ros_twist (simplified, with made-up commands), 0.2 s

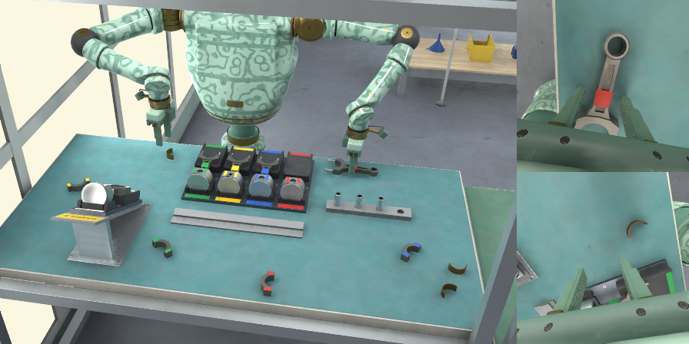R 359 -199 129, -1 1 -100, -98 18 1, 50. L 256 430 23, 0 -1 -100, 100 -10 0, 52. Base. Camera 1961 375 1152, -81 -13 -57, -16 99 1

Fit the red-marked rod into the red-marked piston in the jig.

right_twist: {linear: {x: 0.000, y: 0.000, z: 0.000}, angular: {x: 0.00, y: 0.00, z: 0.00}}
right_gripper: {position: 0.050}
left_twist: {linear: {x: 0.000, y: -0.002, z: -0.030}, angular: {x: 0.01, y: -0.01, z: 0.00}}
left_gripper: {position: 0.052}
cmd_vel: {linear: {x: 0.000, y: 0.000}, angular: {z: 0.00}}
